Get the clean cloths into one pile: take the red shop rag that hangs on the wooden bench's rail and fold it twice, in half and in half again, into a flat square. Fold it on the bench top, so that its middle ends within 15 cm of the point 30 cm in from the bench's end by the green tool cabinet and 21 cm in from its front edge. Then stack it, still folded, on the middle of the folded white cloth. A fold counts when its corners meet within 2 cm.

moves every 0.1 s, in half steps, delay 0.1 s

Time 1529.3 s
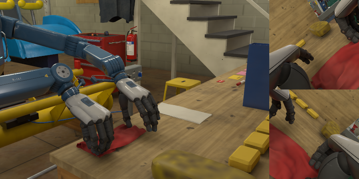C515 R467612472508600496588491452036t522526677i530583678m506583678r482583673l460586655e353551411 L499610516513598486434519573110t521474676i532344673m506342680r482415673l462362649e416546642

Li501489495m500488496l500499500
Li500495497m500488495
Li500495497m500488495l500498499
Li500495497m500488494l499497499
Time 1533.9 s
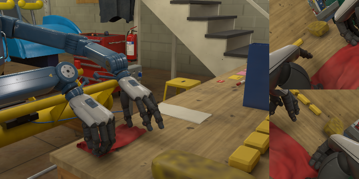C515 R467613471500600500588500452036t522525677i530582678m506582678r482583673l460586655e354551411 L498609516504599487434512574122t523462677i533336670m506303662r482420673l460353646e416542639

L493500500504504515500
L494500501501502508500
hold
hold
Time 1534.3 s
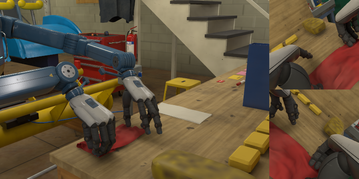C515 R467613471500600500588500452035t522525677i530582678m506582678r482583673l460586655e354551412 L497609515491599489435502576122t523462677i533336670m506303662r482420673l460353646e416542633

hold
L498500503
L499504502
L499508502
L497510500
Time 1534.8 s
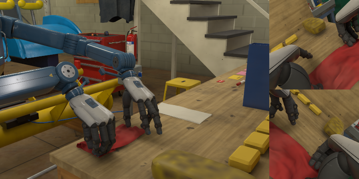C515 R467613471500600500588500452035t522525677i530582678m506582678r482583673l460586655e354551412 L497610515491599489435502576122t523462677i533336670m506303662r482420673l460353646e416542633

L496508502
L496506502
L498504503
hold
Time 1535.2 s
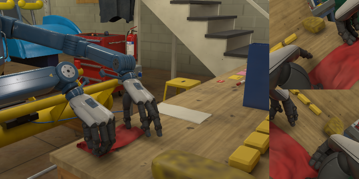C515 R467613471500600500588500452036t522525677i530582678m506582678r482583673l460586655e354551412 L497612515491599489435502576121t523462676i533336670m506303662r482420673l460353646e416543632

hold
Lt498511501
hold
hold
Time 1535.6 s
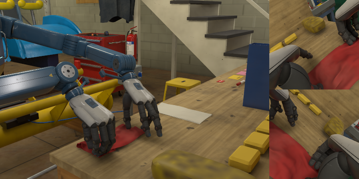C515 R467613471500600500588500452036t522525677i530582678m506582678r482583673l460586655e354551412 L497612515491599489435502576123t523464676i533336670m506303662r482420673l460353646e416543632

Lt499507500
hold
Lt499505500
hold
hold
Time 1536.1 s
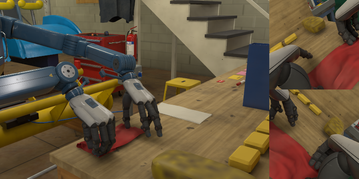C515 R467613471500600500588500452036t522525677i530582678m506582678r482583673l460586655e354551412 L497612515491599490435502576129t523470676i533336670m506303662r482420673l460353646e416543632

hold
Rt499493500
hold
hold
Rt500497500
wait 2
